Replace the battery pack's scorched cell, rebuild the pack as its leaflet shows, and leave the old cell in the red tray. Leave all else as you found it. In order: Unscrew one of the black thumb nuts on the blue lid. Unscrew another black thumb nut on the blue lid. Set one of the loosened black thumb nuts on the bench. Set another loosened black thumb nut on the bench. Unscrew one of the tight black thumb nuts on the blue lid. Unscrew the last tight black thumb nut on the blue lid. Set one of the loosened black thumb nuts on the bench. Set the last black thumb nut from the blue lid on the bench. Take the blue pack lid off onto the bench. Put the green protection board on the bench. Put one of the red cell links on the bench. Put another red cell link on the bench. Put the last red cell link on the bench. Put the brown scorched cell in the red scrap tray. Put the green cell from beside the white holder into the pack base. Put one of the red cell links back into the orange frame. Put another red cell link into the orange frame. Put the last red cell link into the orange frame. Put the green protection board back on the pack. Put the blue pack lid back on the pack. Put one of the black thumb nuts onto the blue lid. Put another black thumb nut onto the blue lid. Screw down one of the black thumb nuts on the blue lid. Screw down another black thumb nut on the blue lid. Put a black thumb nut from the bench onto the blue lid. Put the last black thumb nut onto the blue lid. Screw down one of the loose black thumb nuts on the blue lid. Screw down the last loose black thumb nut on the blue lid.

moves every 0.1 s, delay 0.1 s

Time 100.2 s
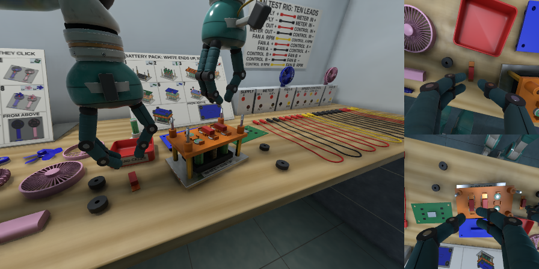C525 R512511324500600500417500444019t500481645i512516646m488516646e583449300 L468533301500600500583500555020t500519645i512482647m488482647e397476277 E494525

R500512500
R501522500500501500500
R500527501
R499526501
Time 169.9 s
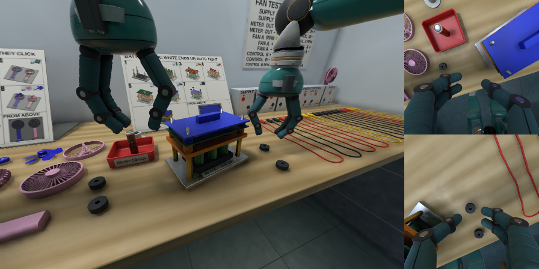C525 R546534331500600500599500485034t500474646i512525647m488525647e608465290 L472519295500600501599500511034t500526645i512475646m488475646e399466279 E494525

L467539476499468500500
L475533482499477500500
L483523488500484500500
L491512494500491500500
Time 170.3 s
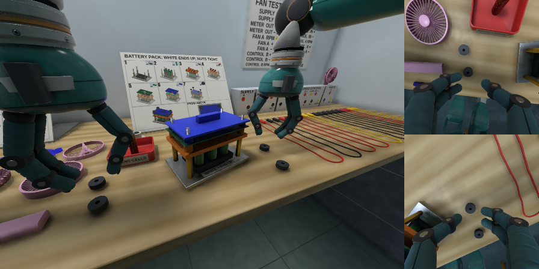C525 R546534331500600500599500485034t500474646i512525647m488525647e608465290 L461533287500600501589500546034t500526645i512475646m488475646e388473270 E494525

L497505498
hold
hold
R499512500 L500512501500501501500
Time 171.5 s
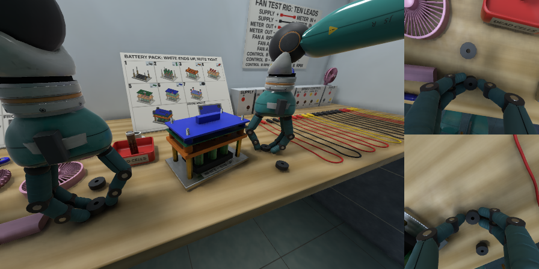C525 R545545331500600500599500485021t500481646i512519646m488519646e606471291 L460545287500600501588500548019t500518645i512482646m488483646e388479269 E494525

Rt500504500i500495500m500495500 Lt500489495
Rt500503498i500498499m500498499 Lt500490496i500508497m500509497
R501500500t500508497i500495498m500495498 L500498500t500491497i500507498
R501490501t500512495i500492497m500492497 L500488501
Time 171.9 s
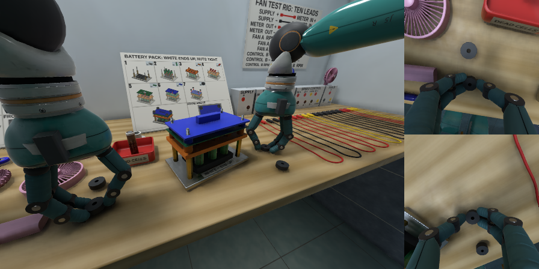C525 R545545331500600500599500485018t500482645i512517646m488517646e606471291 L460545286500600500588500548015t500516644i512483646m488483646e388479269 E494525

R500477501500498500500t500512495m500492497 L501476503500497500500
R498466500500492500500t500509497m500494499 L505468506500486500500
R497459499500485500500t500506498i500493498m500497499 L509464509500473500500
R494454498500475500500 L512464514500461500500
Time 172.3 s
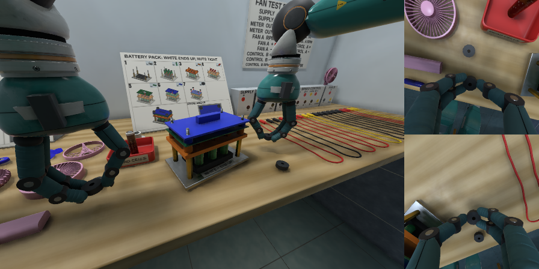C525 R545532331500600500600500496014t500484645i512518647m488514646e607465290 L462533289500600501576500565015t500516644i512483646m488484646e389473271 E494525

R490452496500465500500t500506498 L514465518500454500500
R489462494500458500500i500492497m500499500 L515468518500451500500e517484515
R489474494500453500500t500507498 L516472518500450500500e518484515
R488485494500451499500t500508497i500491497m500497499 L516478518500450500500e518488513
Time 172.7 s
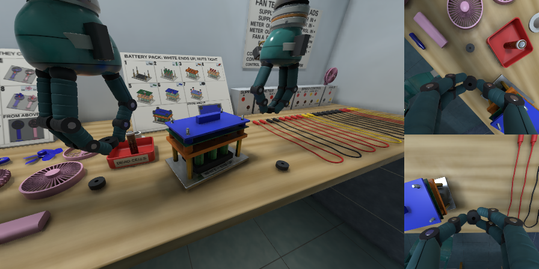C525 R540516329500600500585500553015t500484645i512518646m488514646e605458291 L468519297500600500515500599015t500516644i512483646m488484646e397467278 E494525

R486489494500451500500t500509496i500490496m500496498 L516483519500450500500e518491512
R486493493499451500500t500510496m500495498 L516488520500450500500e519492512
R487497493499450500500 L516492520500450500500
R487498494500451500500e492499505 L517495520501450500500
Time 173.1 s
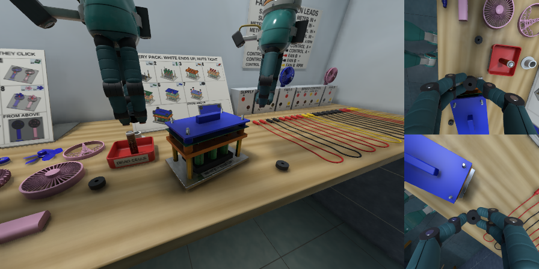C525 R535512326500600499527501596015t500484645i512517646m488515646e602457293 L475513305499600499444500583015t500516644i512483646m488484646e405463283 E494525

R486499494500451500500e493499504 L517497519501450500500
R486501493500451500500e493502504 L517499519501450500500
R487501493500450500500e492503504 L516500519501451500500
R488502493500450500500e493503504 L513504515500459499500
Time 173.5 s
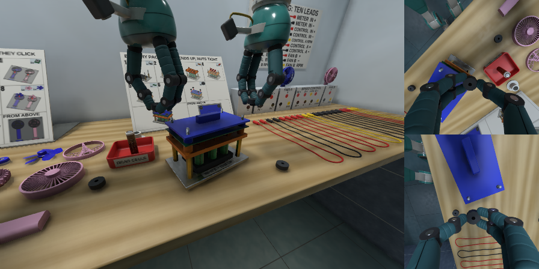C525 R529512323500600500455500589015t500484645i512517646m488515646e598458295 L483512313499600500403499524015t500516644i512483646m488484646e414462287 E494525

R488501493500452501500 L510505510500469499500
R489503494500458500500 L505504505501482500500
R491504496500468500500 L502500502501494500500
R495504498500482500500
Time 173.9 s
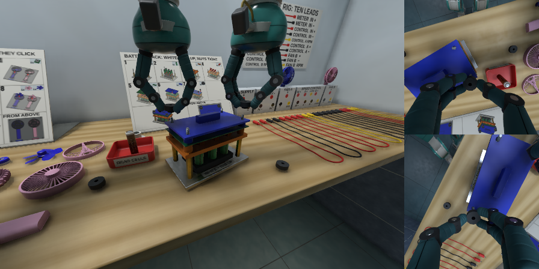C525 R524513320500600500412500547015t500484645i512517646m488515646e595460297 L485514316500600500400500494015t500516644i512483646m488484646e417463288 E494525

hold
hold
R500500500500500500500
L500501500
R501502500 L500503499
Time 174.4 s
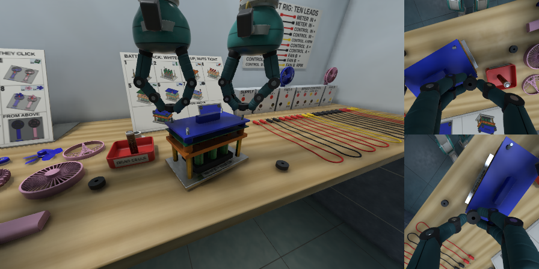C525 R524514320500600500410500543015t500484645i512517646m488515646e595460297 L485514316500600500400500495015t500516644i512483646m488484646e416463288 E494525

R502504500 L500505499
R502505500 L500506499
R501505500 L500506499
R500506500 L500506499
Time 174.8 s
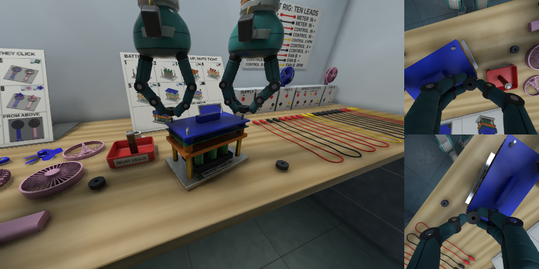C525 R524516320500600500410500543015t500484645i512517646m488515646e595461297 L485516316500600500400500495015t500516644i512483646m488484646e416464288 E494525

R500506500 L500505499
R500506500 L500505500
R500505500 L500505500
hold
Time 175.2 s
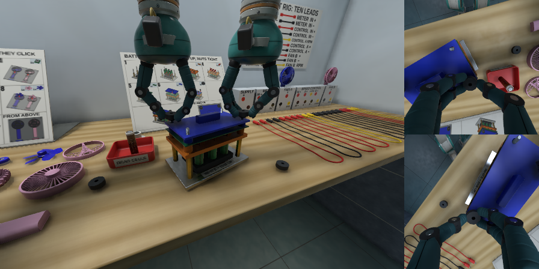C525 R524518321500600500410500543015t500484645i512517646m488515646e595462297 L485518315500600500400500495015t500516644i512484646m488484646e416465288 E494525

hold
R500501499500525500500 L500500501500525500500
R499500499500550500500 L499500501500550500500
R499500499500560500500e499496500 L500499502500560500500
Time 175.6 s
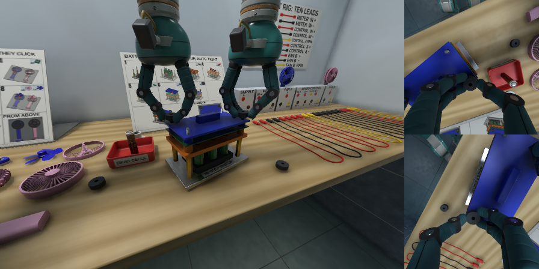C525 R524518320500600500430500571015t500484645i512517646m488515646e595462297 L485518316500600500405500530015t500516645i512484646m488484646e416465288 E494525

R499500499500561500500 L500499502500560500500
R499499499500561500500 L501499501500561500500
R498499500499560500500 L501499501500560501500
R498499500499561500500 L501499501500561501500
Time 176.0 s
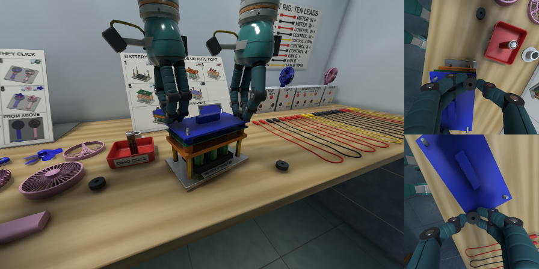C525 R524518320500600500512500599015t500484645i512517646m488515646e595461297 L486518316500600500463500593015t500516645i512484646m488484646e417466288 E494525

R499499500500561500500 L501499501500561500500
R499500500500561500500e499495500 L501499500500561500500
R498500501500561500500 L501499500500561500500
R499499501500560500500 L501499500500560500500
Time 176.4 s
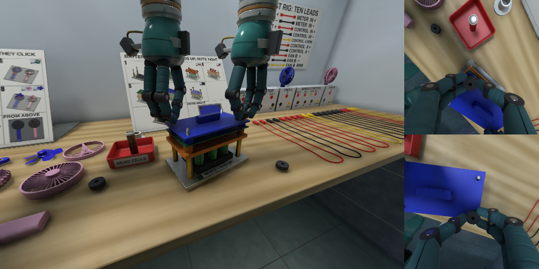C525 R523518320500600500585500552015t500484645i512517646m488515646e594460297 L486518316499600500550500587015t500516645i512484646m488484646e417465288 E494525

R499499502500561500500 L501499500500561500500
R499499502500561500500 L501499500500561499500
R499499502500560500500 L501500500500560499500
R500499502500560500500e499495500 L500500500500561500500
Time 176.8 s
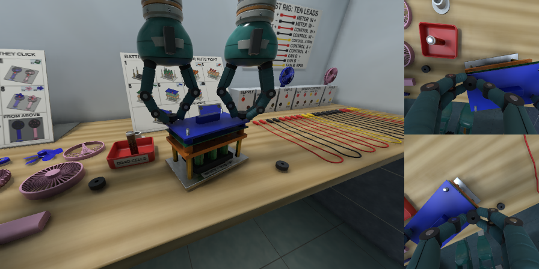C525 R523518321500600500594500466015t500484645i512517646m488515646e594460297 L487518316500600500599500515015t500516645i512484646m488484646e417466288 E494525

R500499502500561500500 L500500499500561500500
R501499502500561500500 L500500500500560500500
R501499501500560500500 L499501500500560499500
R501499501500561500500 L499500500500561499500
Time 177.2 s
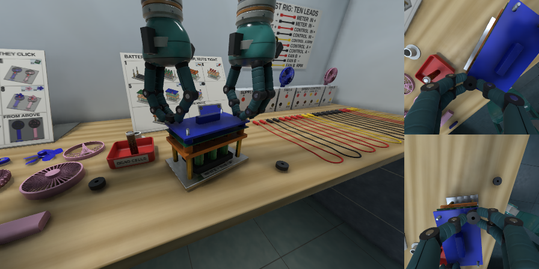C525 R523518321500600500532500405015t500484645i512517646m488515646e594459297 L486519315500600500573500432015t500516645i512484646m488484646e417466288 E494525

R502500501500561500500 L499500500500561500500
R503500500499560500500e502495499 L499500500500560500500
R503499500499560500500 L499500500500560500500
R502499499500560499500 L499499500500560500500
